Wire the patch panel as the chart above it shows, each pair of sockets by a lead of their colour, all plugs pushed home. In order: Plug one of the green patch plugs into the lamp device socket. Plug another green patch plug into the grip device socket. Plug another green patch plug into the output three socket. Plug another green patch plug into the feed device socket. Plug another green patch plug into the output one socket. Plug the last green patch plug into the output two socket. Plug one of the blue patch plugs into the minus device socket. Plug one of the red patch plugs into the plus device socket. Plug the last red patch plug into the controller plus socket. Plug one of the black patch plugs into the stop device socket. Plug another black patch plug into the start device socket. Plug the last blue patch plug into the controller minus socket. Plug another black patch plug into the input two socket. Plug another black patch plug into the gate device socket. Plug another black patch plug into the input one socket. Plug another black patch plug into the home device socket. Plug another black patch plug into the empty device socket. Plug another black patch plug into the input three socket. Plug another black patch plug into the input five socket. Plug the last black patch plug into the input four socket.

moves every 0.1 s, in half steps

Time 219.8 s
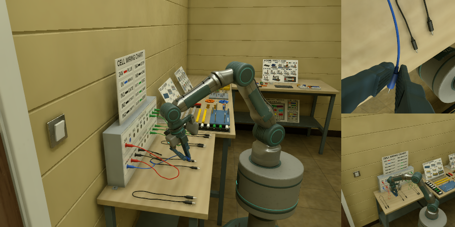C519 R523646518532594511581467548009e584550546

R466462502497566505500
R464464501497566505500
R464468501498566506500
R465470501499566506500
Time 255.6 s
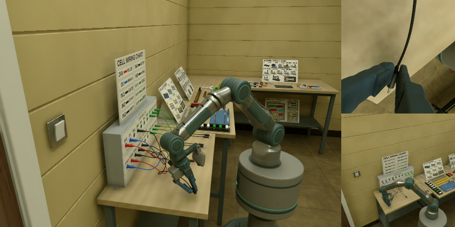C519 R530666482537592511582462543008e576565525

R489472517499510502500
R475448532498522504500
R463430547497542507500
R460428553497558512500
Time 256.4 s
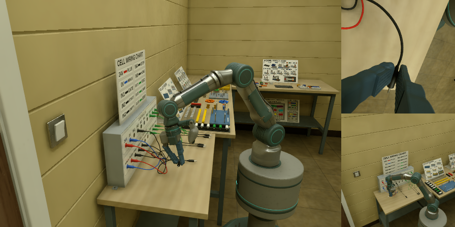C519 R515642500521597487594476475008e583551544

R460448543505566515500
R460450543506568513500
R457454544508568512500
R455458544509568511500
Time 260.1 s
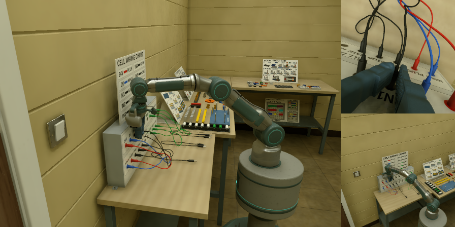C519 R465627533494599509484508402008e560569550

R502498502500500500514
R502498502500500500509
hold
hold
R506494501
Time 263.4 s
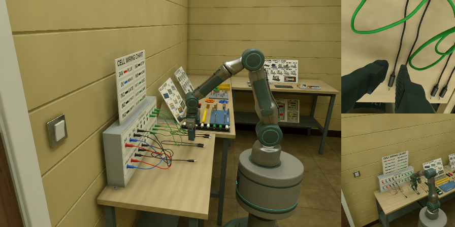C519 R537660600505598519523480595018e606538574

R511526512
hold
hold
hold
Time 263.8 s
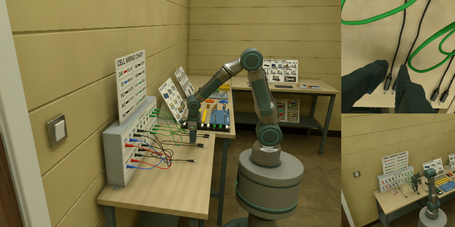C519 R538664602505598520521480596018e605538575

hold
R502498502
R502504502500500500503
R502516502500502500500
R503526503
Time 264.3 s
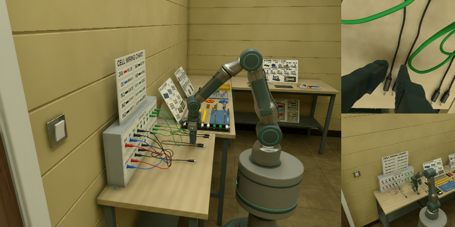C519 R538666602505598520522480595021e604538575

R503528503
R503524503
R500522502
R504518501
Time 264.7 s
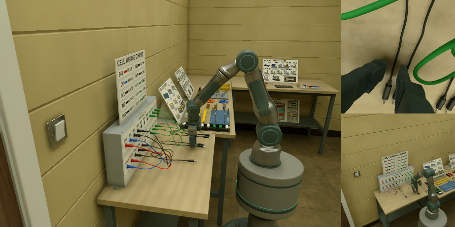C519 R538672603505598520522480595021e599540576

R511510502500500500503
R518502500500500500503
R524498496500500500503
R530498495500500500496
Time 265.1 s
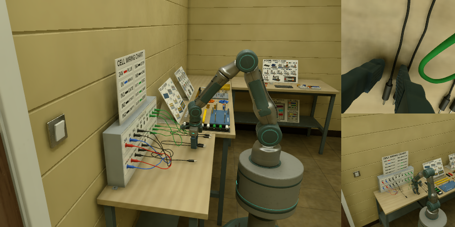C519 R541673603505598520522480595024e600540576

R534498494
R534496494501502494500
R529494493499504486500
R521494495502506475500
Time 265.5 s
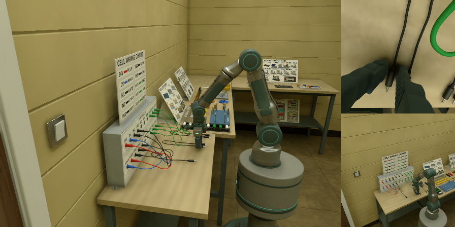C519 R548673601510598519523479595019e603539576

R512492497508508465500
R506494498514508467494
R502500499519506478500
R504504499515502489497
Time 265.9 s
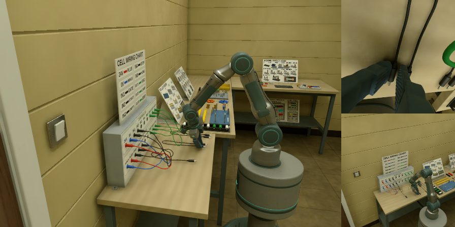C519 R549672601531591527522466591013e592543575

R502508499507500496500
R504508501
R503508501
R503510501500500500497
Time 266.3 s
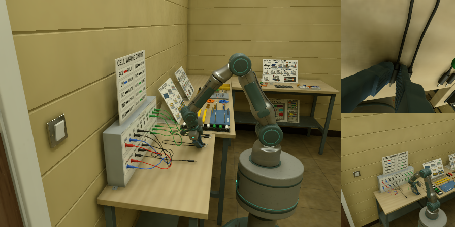C519 R549673601533590530521462590010e590544574

hold
R503512501500500500495
R503510501
R503508501497500499500
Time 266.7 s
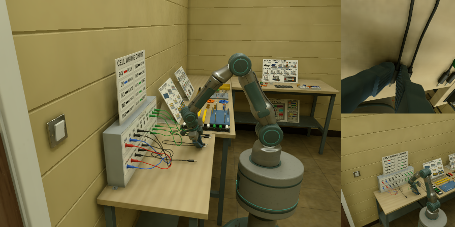C519 R549673601533589531522461589008e590544574

hold
R503500501
R501488497
R501470496
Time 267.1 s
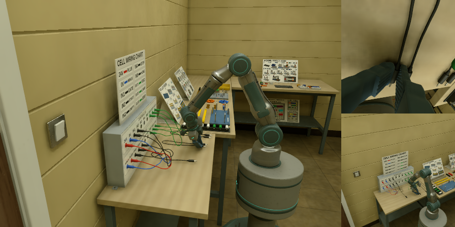C519 R549672601533589530521462590008e591544574

R499452492
R500458494
R499478496
hold
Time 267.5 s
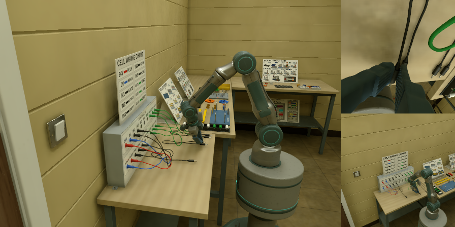C519 R548665599533590530521462590008e595541573

hold
hold
hold
R487472492498510501500
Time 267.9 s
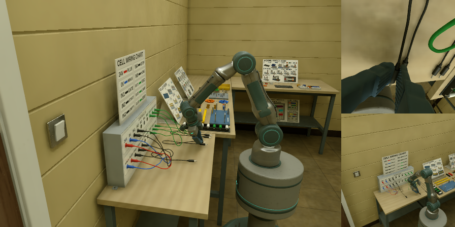C519 R548664599534589530522462590008e595542573

R468446481498524501500
R453428473496544501500
R448424470496560502500
R450426471495568503500
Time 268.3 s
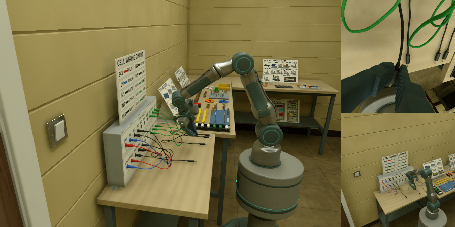C519 R538649593540591515552464578008e594542574

R456434473495572503500
R457440474496572504500
R458444475496570502500
R457446475496570502500
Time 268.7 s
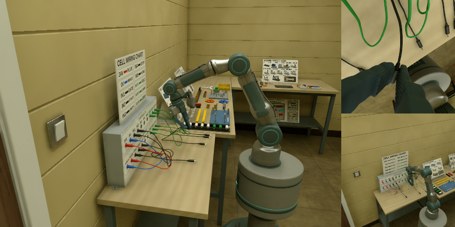C519 R528637588539592492585468542008e590544577

R456448475497572505500
R455450475498570506500
R456454476497570506500
R453458476498570506500
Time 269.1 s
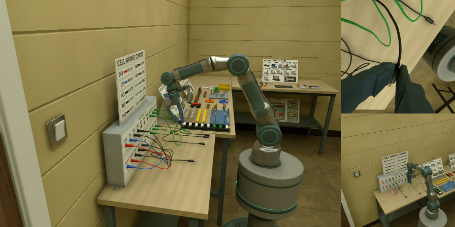C519 R517627583526593474596471493008e590544579

R452460476500570506500
R446464477501570506500
R443474475500570506500
R443496475501568506500
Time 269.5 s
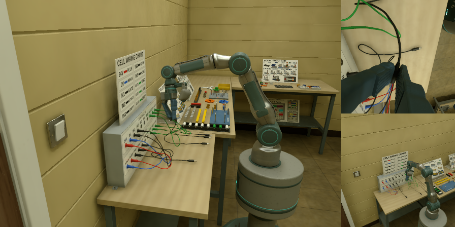C519 R505621578507594466580475446008e592543579

R444520475503568505500
R448540477504570505500
R452552481504570504500
R460560487504570505500
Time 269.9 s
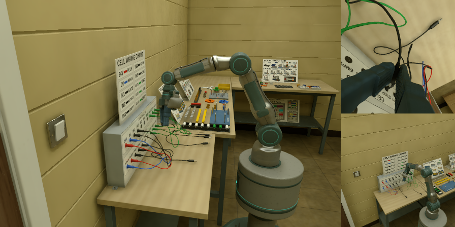C519 R494630574488595470544478413008e592543577

R465566489504570505500
R466576494506568502500
R464582496506564501500
R462574501506552503500
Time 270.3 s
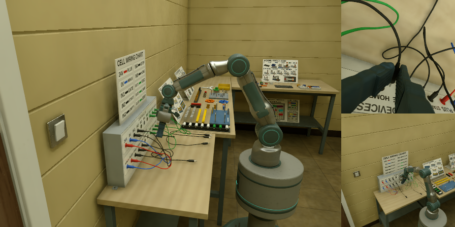C519 R486646573476595483497481402008e589545575

R462556501504538502500
R464534504502520502500
R468516506
R483504506
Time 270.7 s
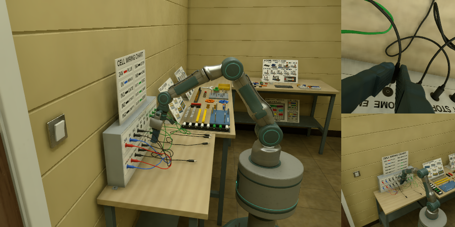C519 R478653573473596487485483403008e581549574

hold
hold
hold
R502498500500502500500
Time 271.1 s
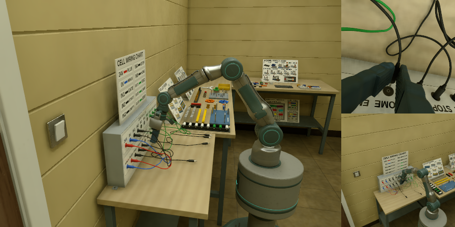C519 R478653574473595487485483403008e581549574

R498498500
R494498499
R490498500
R486498501
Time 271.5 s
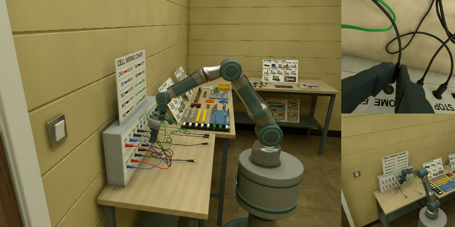C519 R476654573473596487484483403008e580550574

R484496503
R486496503
R490498502
hold
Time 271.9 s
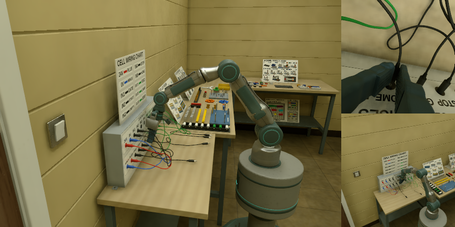C519 R473653574473596488484483403008e577552574

hold
hold
R490498502
R482498504
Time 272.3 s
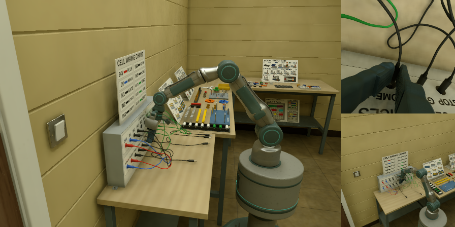C519 R472653574473596487484483403008e576552574

R480500504
R482500504
hold
R494498501500498500500
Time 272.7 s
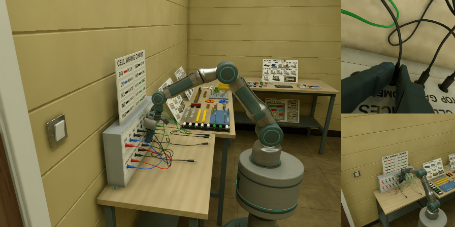C519 R470654574473596488484483403008e575554574

R496498501
R500496500
R502496500
hold
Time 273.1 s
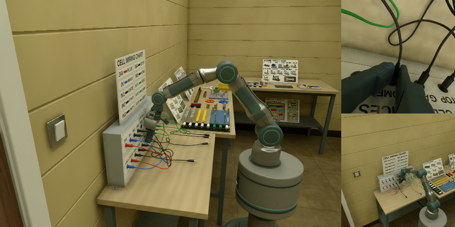C519 R470653574473596488485483403008e575553574

hold
R500498500500500500514
R500498500500500500509
hold
hold
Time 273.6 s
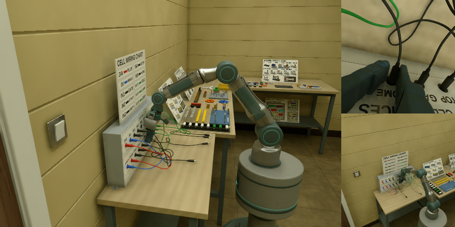C519 R470653574473595488484483403017e575553574

hold
hold
R510486500500496498500
R522466499500492498500
